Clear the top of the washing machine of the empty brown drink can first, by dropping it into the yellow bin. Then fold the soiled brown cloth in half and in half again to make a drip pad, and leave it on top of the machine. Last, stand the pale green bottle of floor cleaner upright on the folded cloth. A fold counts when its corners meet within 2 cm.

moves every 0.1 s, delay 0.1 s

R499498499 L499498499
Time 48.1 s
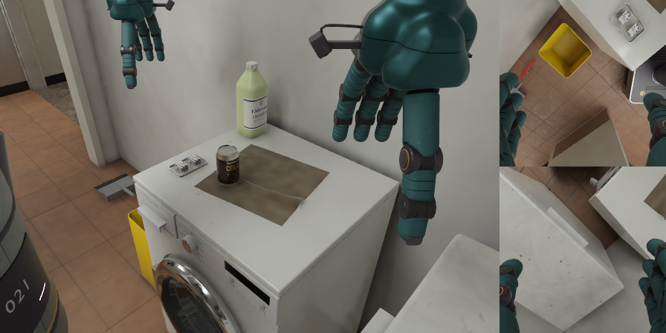C534 R549574359500600500500500600202t500381732i537616735m500616735r463616735e460450301 L417596526500600499500499400202t500620732i537383734m500383734r463383734e386429454

R499498499i500504499r500504499
Ri500517493r500517493
Ri500527487r500527487
Ri500531483r500531483
Ri500522486r500522486
Ri500520485r500520485
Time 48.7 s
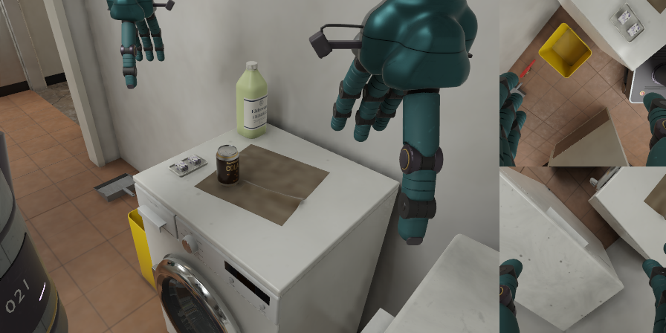C534 R549574359500600500500500600202t500381732i537644722m500616735r463644722e460450301 L417596527500600499500499400202t500620732i537383734m500383734r463383734e386429454

Ri500513489r500513489
hold
Ri500503497r500503497
Li500497499r500497499
Li500483493r500483493
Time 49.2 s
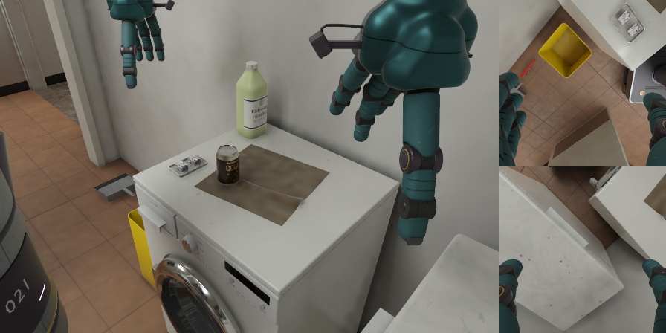C534 R549574359500600500500500600202t500381732i537663707m500616735r463663707e460450301 L417596527500600499500499400202t500620732i537383734m500383734r463383734e386429454

Li500472487r500472487
Li500464478r500464478
Li500474482r500474482
Li500481485r500481485
hold
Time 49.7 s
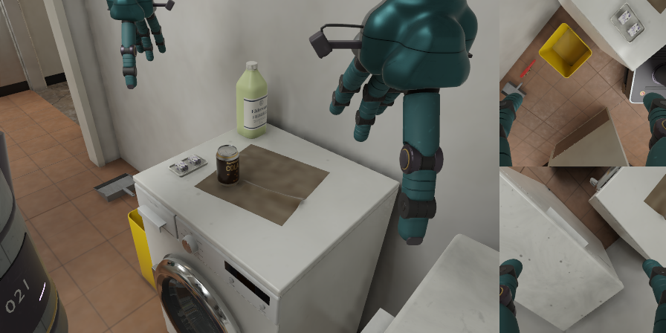C534 R549574359500600500500500600202t500381732i537664707m500616735r463664707e460450301 L417596527500600499500499400202t500619732i537346714m500383734r463346714e386429454

hold
L500498497t500499500m500501500
L509500489t500494500m500506500
L520503480t500489500m500512500
L530505471t500489500m500512500
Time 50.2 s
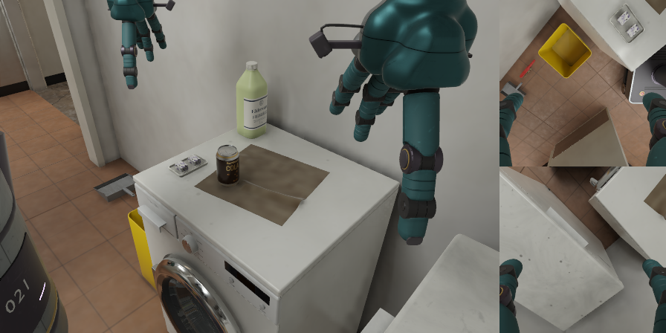C534 R549574359500600500500500600202t500381732i537664707m500616735r463664707e460450301 L418596525500600499500499400202t500617732i537336707m500386735r463336707e386429453

L535505466t500491500m500511500
L537505465t500493500m500511500
L538506463t500494500m500511500
L539507463t500494499m500511499
L539507463t500493499m500511500
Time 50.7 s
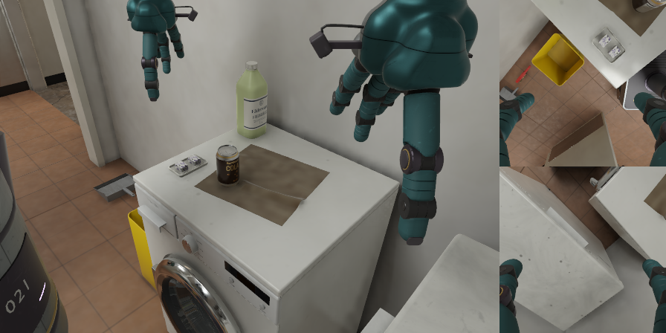C534 R549574359500600500500500600202t500381732i537664707m500616735r463664707e460450301 L436600509499600500501500400169t500603733i537336707m500405735r463336707e390428451

L539506463t500492499m500512500
L539507462t500491500m500513501
L539507463500500498500t500491500m500512500
L538509463t500491500m500512500
L537510464t500491500m500511500
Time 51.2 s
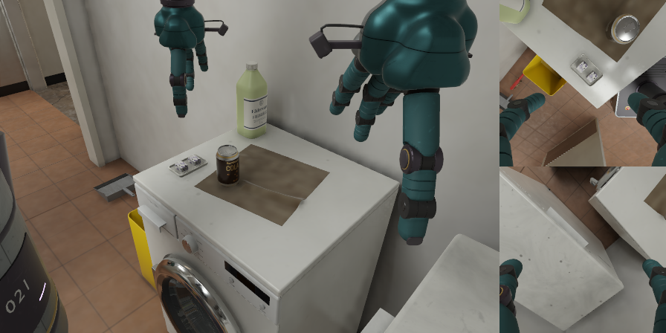C534 R549574359500600500500500600202t500381732i537664707m500616735r463664707e460450301 L457604491499600500501500400139t500591732i537336707m500424735r463336707e400430450

L536511465t500490500m500505500
L534512468t500490500m500505500
L530513470t500489500m500504500
L525514475t500489500
L520515479t500490500
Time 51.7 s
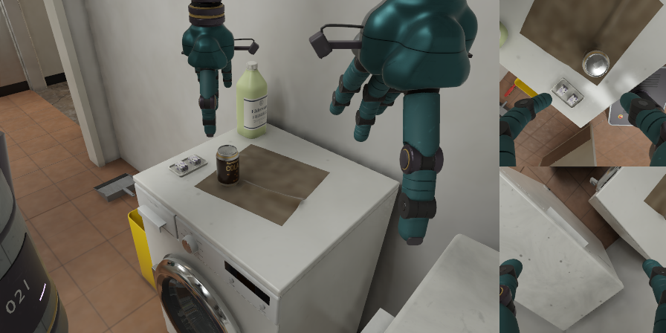C534 R549574359500600500500500600202t500381732i537664707m500616735r463664707e460450301 L476611474499600500501500400114t500578732i537336707m500435735r463336707e415434449

L514515485t500499500
L509515489t500497500i500502502m500508499r500502502
L504513494500501498500i500499500m500501500r500499500
L501510497t500495500m500499500
L499505499m500496500
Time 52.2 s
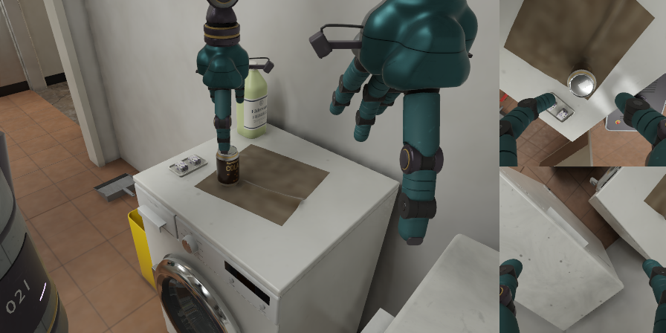C534 R549574359500600500500500600202t500381732i537664707m500616735r463664707e460450301 L484620467499600500500500400101t500570732i537337707m500441734r463337707e426439448

hold
hold
hold
hold
L499498499
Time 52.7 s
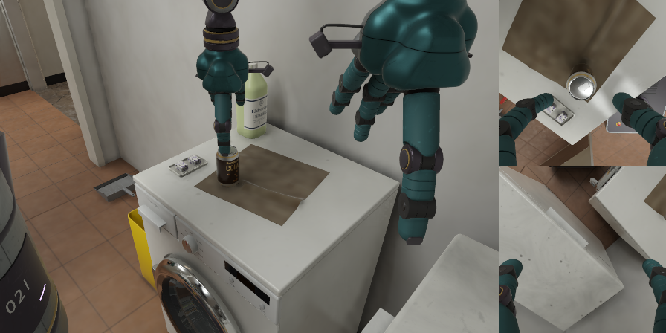C534 R549574359500600500500500600202t500381732i537664707m500616735r463664707e460450301 L484622467500600500500500400101t500566732i537335706m500437734r463335706e426440448

L499497498
L498496498
hold
hold
hold
L500513499t500498500m500502500
